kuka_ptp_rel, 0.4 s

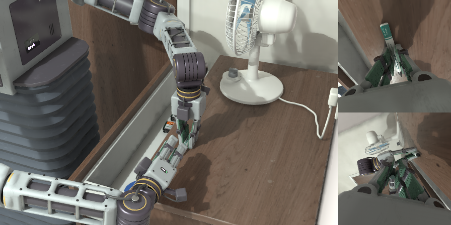R joints 51 51 -59 70 -20 76 -154, 634 -218 1045, 0 100 0, -58 0 -82, 15. L joints 75 5 -75 67 70 -96 149, 620 -72 969, 0 1 -100, 100 0 0, 15. Torso joints 385. Camera 972 -1040 1770, -32 76 -57, 93 38 -2

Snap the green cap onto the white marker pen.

R: GRIP(0.3)
L: PTP_REL {A1 1.05, A2 0.03, A3 0.22, A4 0.34, A5 0.85, A6 -0.84, A7 0.32}
L: GRIP(0.3)
